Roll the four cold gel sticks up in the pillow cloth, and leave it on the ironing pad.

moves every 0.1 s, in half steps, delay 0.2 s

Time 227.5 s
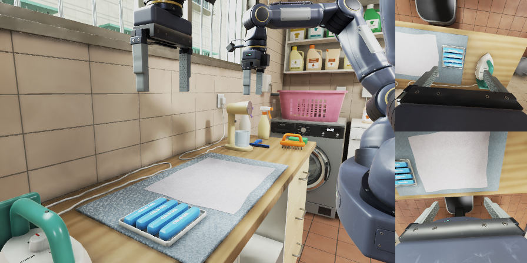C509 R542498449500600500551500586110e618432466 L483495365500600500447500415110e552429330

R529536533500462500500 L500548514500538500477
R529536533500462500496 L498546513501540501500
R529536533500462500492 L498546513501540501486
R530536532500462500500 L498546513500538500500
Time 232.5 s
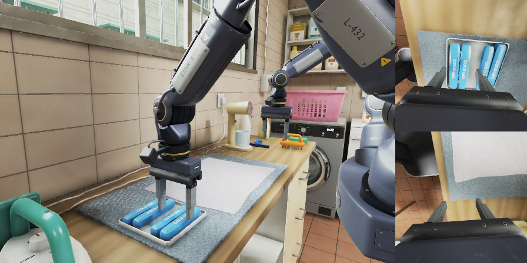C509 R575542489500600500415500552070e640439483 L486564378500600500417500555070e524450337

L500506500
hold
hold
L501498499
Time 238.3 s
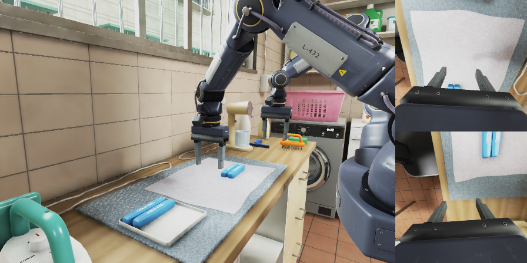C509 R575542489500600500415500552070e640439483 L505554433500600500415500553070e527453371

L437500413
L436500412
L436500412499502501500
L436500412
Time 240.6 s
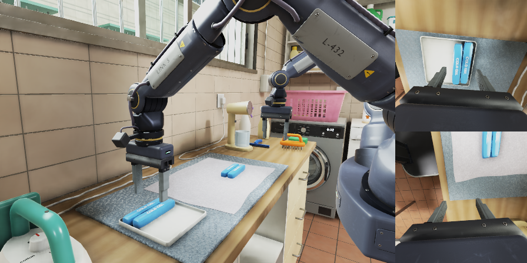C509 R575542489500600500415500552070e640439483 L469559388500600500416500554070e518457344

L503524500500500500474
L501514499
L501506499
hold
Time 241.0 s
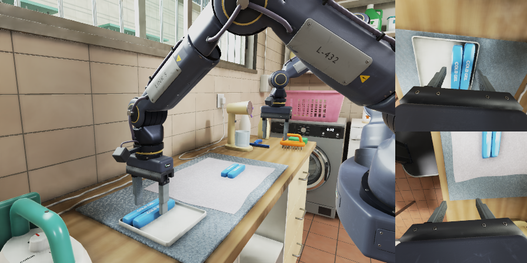C509 R575542489500600500415500552070e640439483 L469566388500600500416500554070e516461345

hold
hold
hold
hold
hold
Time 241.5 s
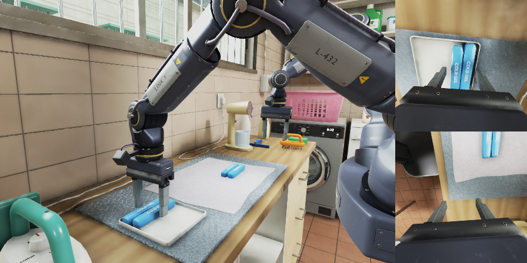C509 R575542489500600500415500552070e640439483 L469567388500600500416500554070e515461345

hold
hold
L500470500
L504440504
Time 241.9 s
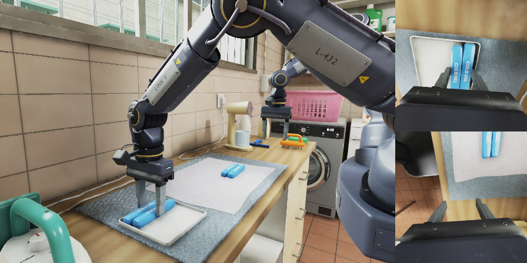C509 R575542489500600500415500552070e640439483 L469567388500600500416500554050e515461345

L519430520501500501504
L538442538500500500490
L556466560
L566488573500498500500
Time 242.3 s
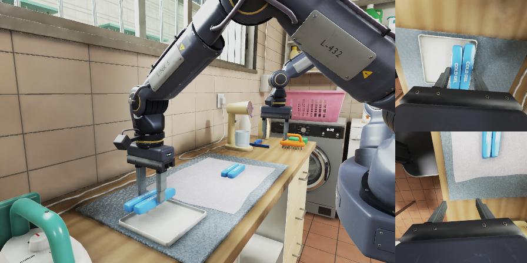C509 R575542489500600500415500552070e640439483 L471558389500600500416500554050e519456344

L569500576
L570502577501498499500
L573502577
L570500574500498500504
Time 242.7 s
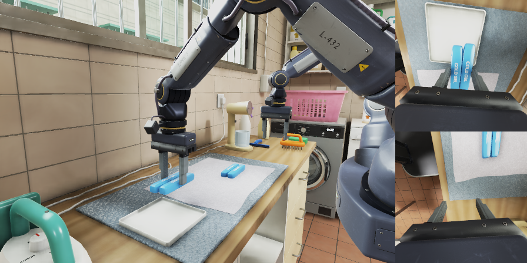C509 R575542489500600500415500552070e640439483 L484554403500600500416500554050e523451351

L570500577
L569502576
L563512570
L554524557501498499500
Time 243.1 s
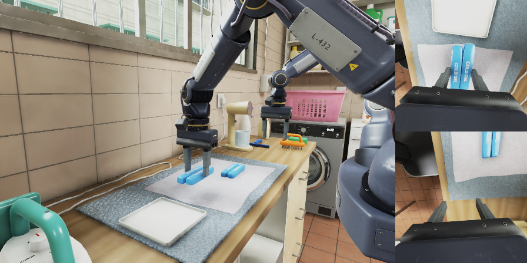C509 R575542489500600500415500552070e640439483 L499554420500600500415500552050e526450362

L532540533
L515552513
L503546500
L500532497500500500522e486524508
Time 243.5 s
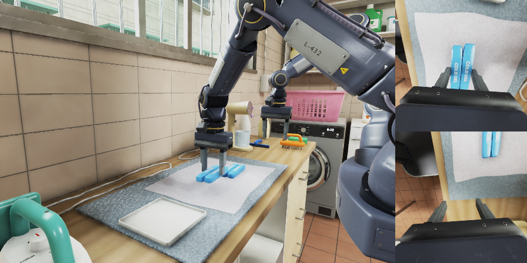C509 R575542489500600500415500552070e640439483 L510560432500600500414500552050e528453373

L500516497
hold
hold
hold
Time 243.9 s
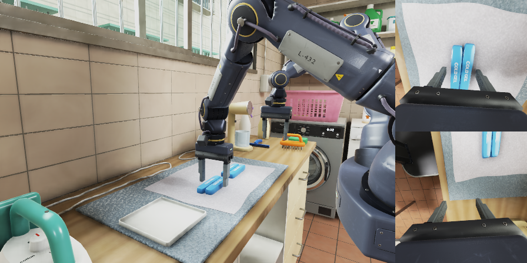C509 R575542489500600500415500552070e640439483 L510568432501600500414501552072e526458375

hold
R485512476 L501474499
R469528450 L503452494
R458540432 L516450476
R455544429 L534466454
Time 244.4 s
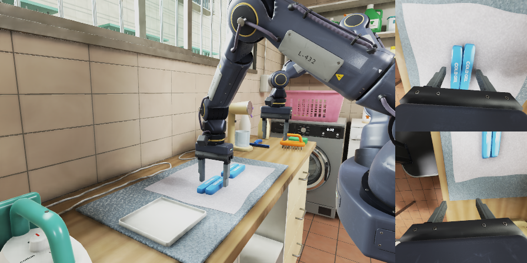C509 R574543487500600500415500552070e638440483 L510566432501600500414501552072e526457374

R451544425 L550484434
R454542428500500500500 L557500424500500500497
R458538435e428534505 L555506427
R468532448 L544504442
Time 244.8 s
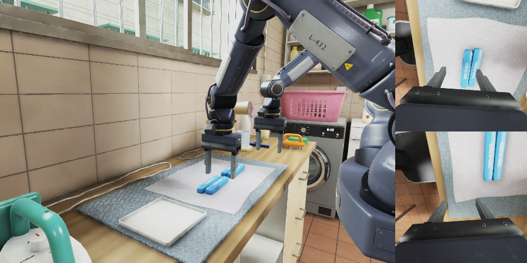C509 R564553473500600500415500552070e624445486 L516558424500600500414500552072e530448367

R482516470 L526502467
R495504489 L512500486
hold
hold
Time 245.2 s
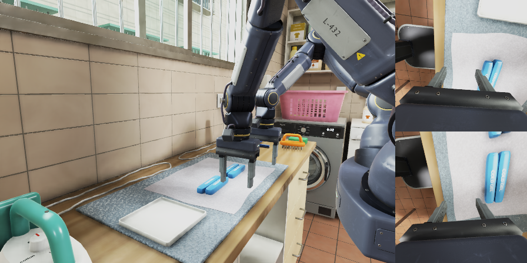C509 R557560462500600500415500552070e611450487 L525560411500600500414500552069e534442360

hold
hold
R501522499501500501500 L501522499501500501500
R501544499503500503500 L501542499501500504500
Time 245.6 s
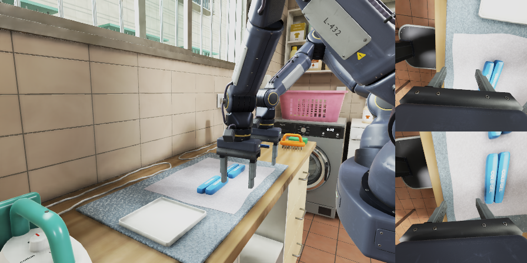C509 R557560462500600500415500552070e611450487 L525560411500600500414500552069e534442360

R500544497501500504500 L500544500501500504500
R501532499 L500534500
R501524499 L501526499
R501520499500500500488 L501518499501500501489
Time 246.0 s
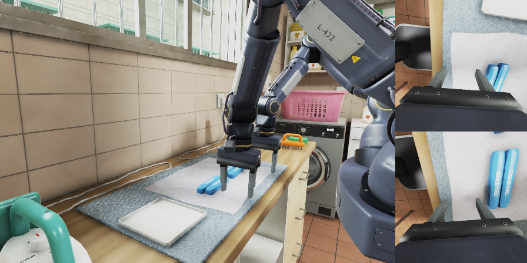C509 R556567462498600501415498552070e608453487 L525567411498600501414498552069e533445365

hold
R500502500501500501477 L499502499500500500477
R497502500501500501500
R496502501500500500482 L496502501500500500479
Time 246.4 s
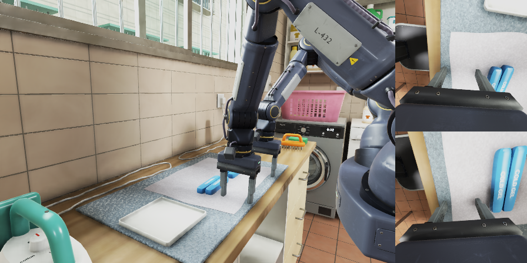C509 R557571462498600501415498552061e605455488 L526570411498600501414498552063e532446367

R499502501
R503502500500500500490 L500502497500500500490
R500502500500500500490
R501502499501500499490 L500502497500500500490
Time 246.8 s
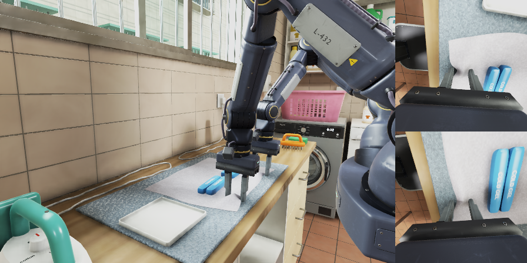C509 R556570463497600501415497552029e605456488 L524570412498600502414497552028e531447367

R501502499501500499490 L500502497499500499490
R503502500499500499492 L502504496499500499492
R503502500499500499492 L500504497499500499492
R501504501499500499495 L500504497
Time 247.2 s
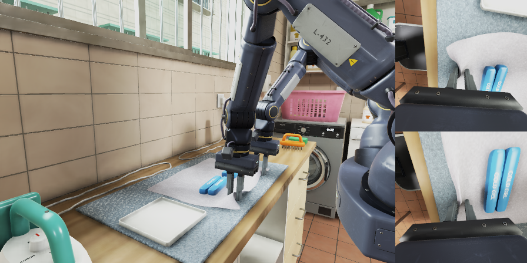C509 R555570463497600502415497552011e605455488 L524570412498600502415497552009e531447367

R501502501500500500495
R501502501 L499502499
R501502501
R500500503500500497500 L497498500
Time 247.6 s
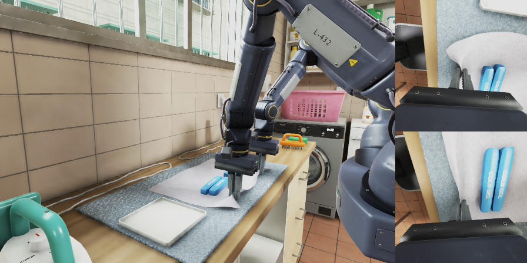C509 R555570463497600501415497552003e605456488 L524570413498600502415498552006e531447367

R496486504 L493486501
R493470507500500497500 L491470503499500499500
R493460507497500497500 L490460501497500497495
R493464504497500497500 L491462503
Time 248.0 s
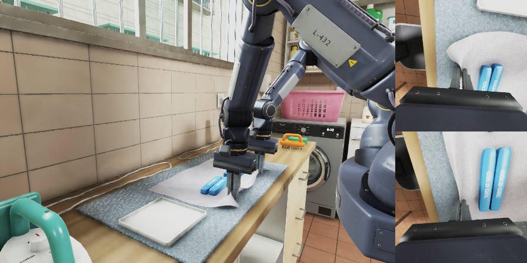C509 R554569464498600501415498552003e605456488 L523569413499600501415498552005e531447367

R496478501 L494478503
hold
R501498499
L503498500
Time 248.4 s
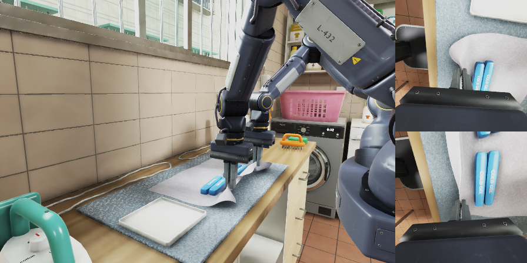C509 R552563465500600500415500552003e608453488 L521563414500600500415500552003e531445363

hold
hold
hold
R486492508 L486492508
R470486518 L468486516
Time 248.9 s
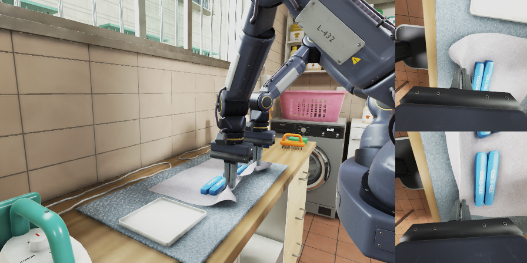C509 R552563465500600500415500552003e608453488 L521563414500600500415500552003e531445363

R461490523 L460490521
R463496522 L463498522
R465504519e481526509 L467504517
R470510518 L470510518
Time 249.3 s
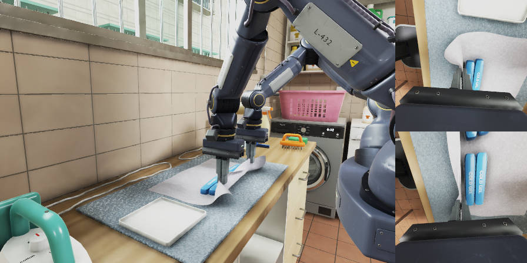C509 R546561469500600499415500552003e606455488 L515561418500600500415500552003e530447363

R471514516 L471516516
R476514515500500500527 L474516513500500500528
R487510507 L484508507
R497502503
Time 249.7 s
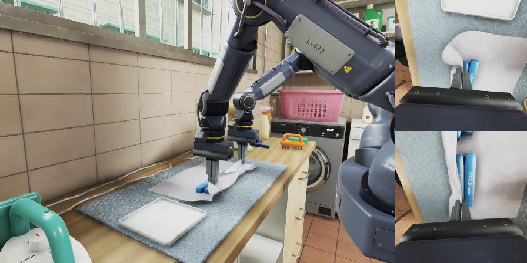C509 R539563473500600499415500552003e603460490 L508564422500600500415500552003e526452366

hold
hold
hold
R499498499 L500498500
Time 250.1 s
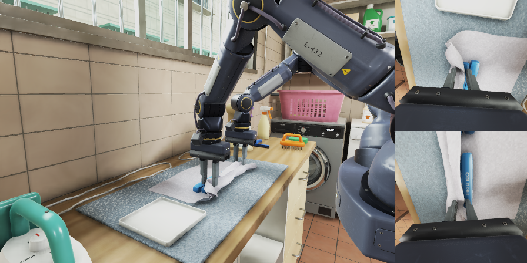C509 R538564474500600499415501552027e601462490 L507564423500600500415500552030e525453367

R489500505 L490498507
R478500512 L478500512
R474498513 L473500515
R473494515 L473496515
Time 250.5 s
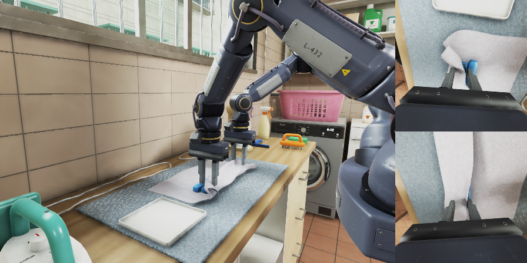C509 R536564475500600499415500552030e601462490 L505564424500600500415500552031e525454367

R474490513 L476490515
R476486515 L477486513
R476488515 L476488515
R473494515 L473492515
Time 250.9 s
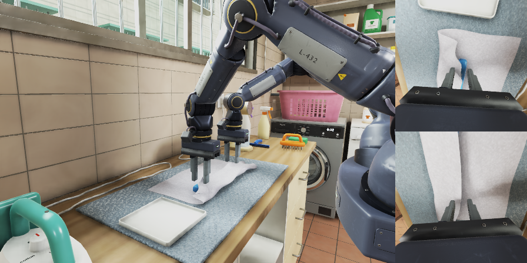C509 R531563478500600499415501552030e598465490 L499563427500600500415500552031e523457369

R470500518 L470500518
R467504517503500500511 L468504519500500500510
R461504520 L464502523
R456498520500500500527 L460498527500500500526
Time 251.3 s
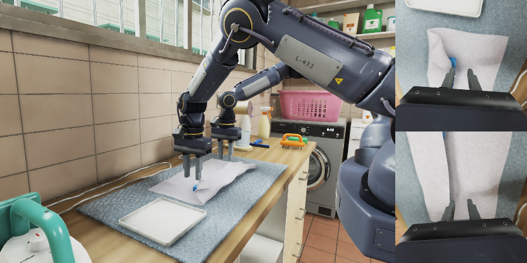C509 R524562482500600499415501552030e595468489 L493562431500600500415500552031e522460371

R448490521 L455492534
R444486522500500500539 L455486537501500501539
R446484521 L457484536
R453486517501500501500 L461486531
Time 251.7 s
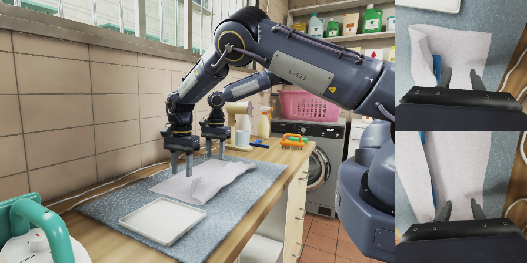C509 R514562487501600499415501552053e588474487 L484562438501600500415501552050e520468376

R473492509 L477492516
L493496504
hold
hold
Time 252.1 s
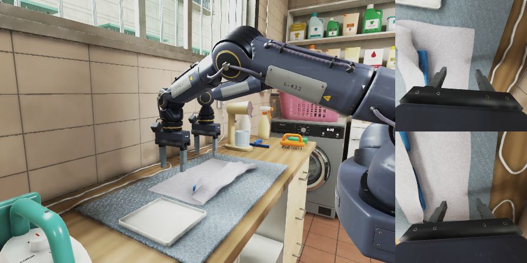C509 R506560491500600500415501552070e581480483 L477560444501600500415500552070e520475382

hold
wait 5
L526488478500500500481
L554476455500500500460
L570466437500500500460
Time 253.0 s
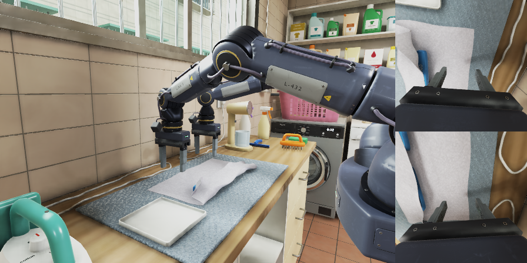C509 R506560491500600500415500552070e581480483 L477560444500600500415500552070e520475382

L576470431500500500460
L578480429500498500460
L581490429499500499461
L583496425499500499500
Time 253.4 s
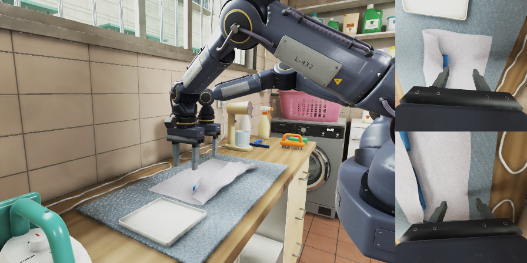C509 R506560490500600500415500552070e581480483 L490554432500600500415499552050e523458370

L581502426499500499487
L568514438
L552528451
L526540475
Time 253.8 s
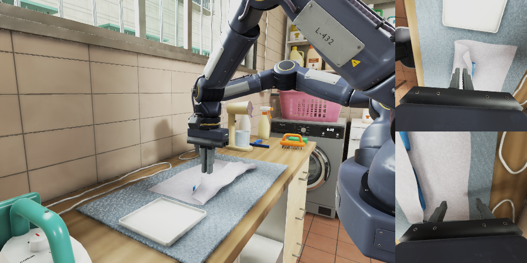C509 R506560490500600500415500552070e581480483 L506554416500600500415500552007e529446359

L503548494
L481534509
L470516518
L463504522
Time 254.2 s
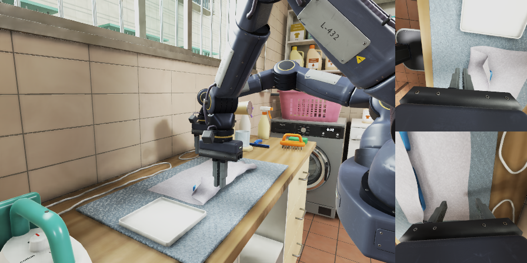C509 R506560490500600500415500552070e581480483 L513562410500600500415500552007e529446359

L463500522
L463500522
L461500523
L461500523
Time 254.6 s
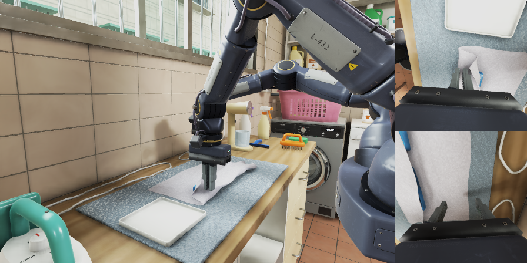C509 R506560490500600500415500552070e581480483 L505564414501600499415501552007e526451362

L463498522
L463498522501500501500
L463500522
L465504519
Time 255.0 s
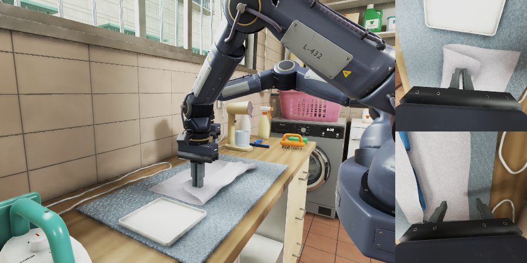C509 R506560491500600500415500552070e581480483 L497564419501600500415501552007e523456364

L467508520
L470508520
L473504520
L474488528
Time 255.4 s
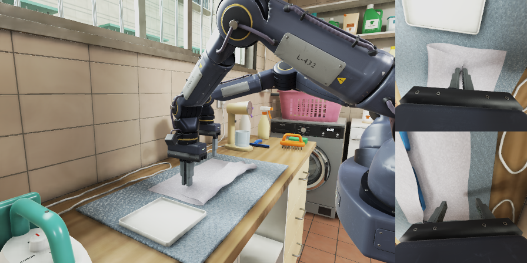C509 R506560490500600500415500552070e581480483 L489565424500600500415500552007e520461368

L472472537500500500533
L472470549
L473480556501500501540
L474486557501500501540
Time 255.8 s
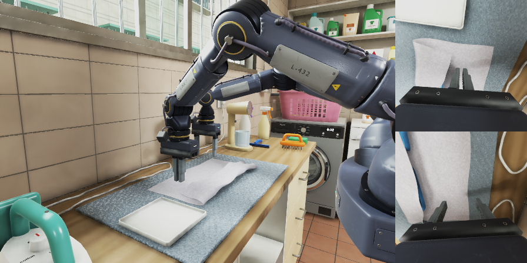C509 R506560490500600500415500552070e581480483 L483563431500600500415500552007e519466372

L477490552500500500540
L486494532500500500540
L495498510501500501532
L501498499
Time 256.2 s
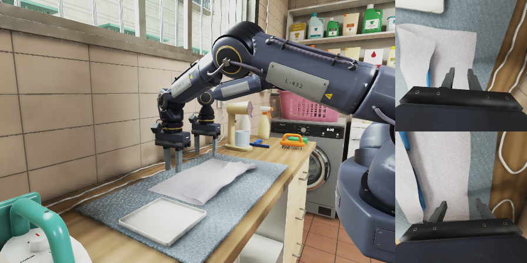C509 R506560491500600500415500552070e581480483 L477560443501600500415501552038e520475382

hold
hold
hold
R503520497499500499500 L501520499499500499500
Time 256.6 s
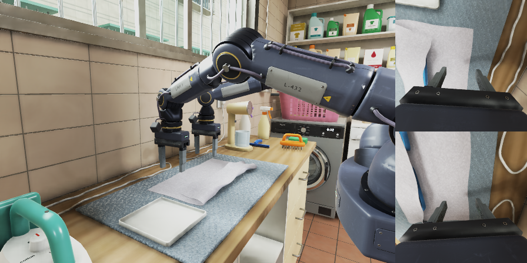C509 R506560491500600500415500552070e581479483 L476560444500600500415500552070e520476383

R507542496497500497500e490534504 L501542499497500497500
R507546496e490538507 L501546499497500497500
R504532499499500499500 L501532499499500499500
R504522496 L503524497
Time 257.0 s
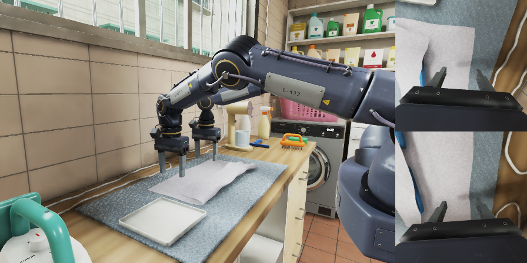C509 R506566490502600498415502552070e580483484 L476566444502600499415502552070e519480384

R504518499500500500489 L502518496500500500488
R504510499 L503510497
R503504497500500500477 L503504497500500500477
R504502496 L504504496
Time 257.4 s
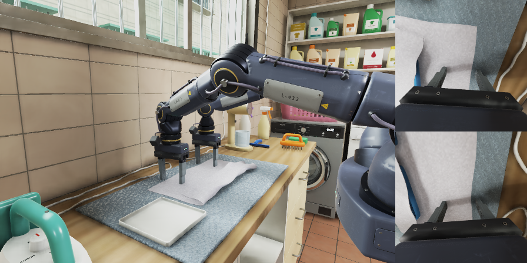C509 R507570490502600498415503552068e580486484 L476570444502600499415502552070e519484386

R506502495501500499490 L507504496500500500486
R507502496501500499490 L507504496
R503502497500500500490 L503504497500500500490
R503502497499500499490 L504504496500500500490
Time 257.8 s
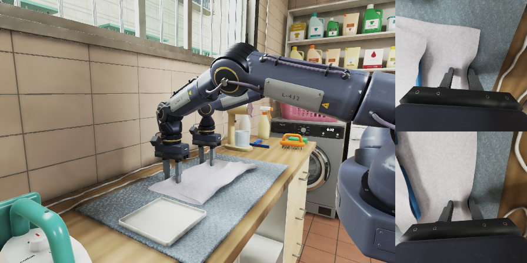C509 R507570490502600499415502552037e580486484 L477570444502600499415502552035e519483385

R503502497500500500490 L503504497500500500490
R503502497501500501490 L503504497500500500490
R503502500501500501491 L501504499501500501492
R504502499500500500491 L503504497501500501492
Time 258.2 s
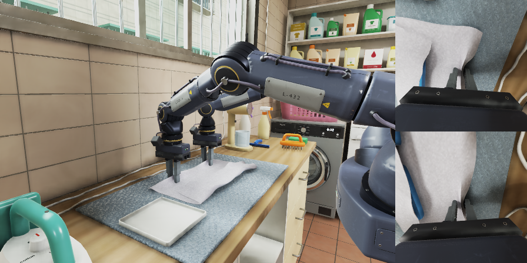C509 R508570489503600498415503552017e580486484 L478570443503600498415503552016e519483385

hold
R503502500500500500495 L501504499500500500495
R504502499 L503504497
L503502497
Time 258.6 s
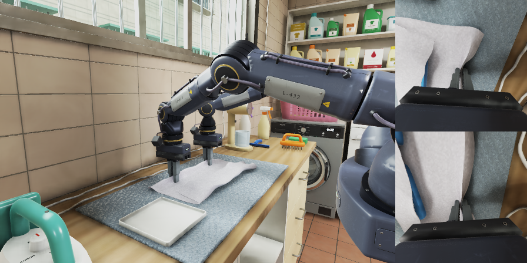C509 R508570489503600498415503552003e580485485 L478570443503600499415503552003e519482385

R504498499501500501500 L504500496
R507486496 L509488495501500501500
R513472493501500501500 L512474492
R514462492 L513462490503500503500
